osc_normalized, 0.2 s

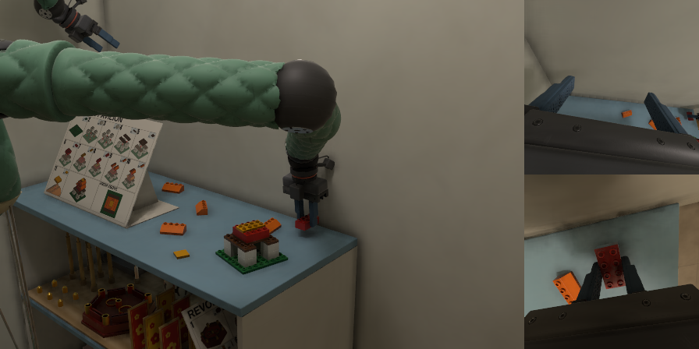R 774 -398 41, 12 1 -99, 5 -100 0, 31. L 706 380 439, 75 -18 -64, -8 -98 18, 110. Base. Camera -311 -1281 643, 68 66 -32, 69 -72 -1

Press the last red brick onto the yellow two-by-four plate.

[-0.176, 0.011, 0.197, 0.001, 0.000, -0.084, 1.00, -0.003, 0.000, 0.002, 0.000, 0.000, 0.000, -1.00, 0.000, 0.000, 0.000]
